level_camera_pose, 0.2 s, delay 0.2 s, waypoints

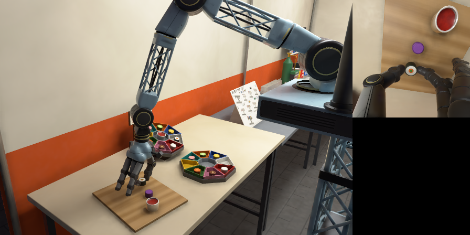R -133 653 1036, -2 100 -2, -59 -3 -80, 27, tips 0 -27 175, 30 106 171, 0 23 177, -30 104 173. Camera 717, 0 34 94, 100 -1 0
R467663509498600498441497420027t500500500i500500500m500500500r500500500

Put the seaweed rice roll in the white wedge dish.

R479658517499600498441497420012t500506498i500493504m500490496r500503498
